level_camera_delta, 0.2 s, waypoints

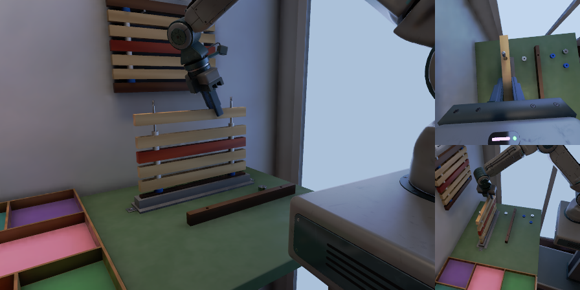R -5 80 824, 35 91 23, 55 0 -83, 17. Base. Camera 315, 0 21 98, 100 1 0

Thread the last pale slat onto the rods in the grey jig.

R500515500500500500483 B500500500
